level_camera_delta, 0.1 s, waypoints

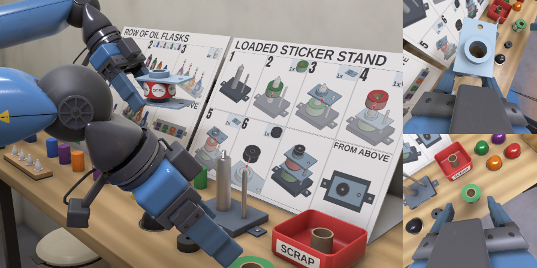R 15 271 482, 62 75 21, 32 0 -95, 76. L -102 195 851, 59 74 -31, -46 0 -89, 57. Camera 357, 0 29 96, 100 0 0

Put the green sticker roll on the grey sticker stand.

R496504496500500500500 L500500499500501500492
